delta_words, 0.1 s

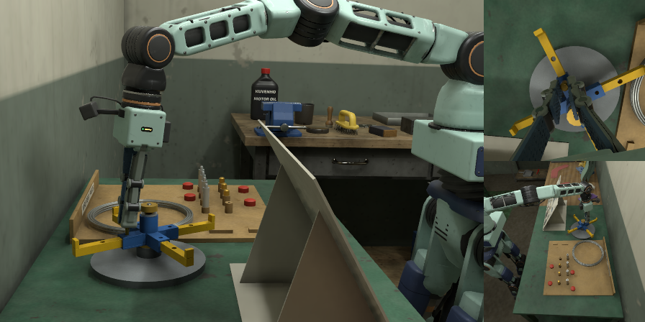R -182 296 931, -11 99 -6, -43 0 90, 13. Base. Camera 1249, 1 21 98, 100 -4 0

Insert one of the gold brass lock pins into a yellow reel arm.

R down 5 tipaway 0 close 5 B500500500
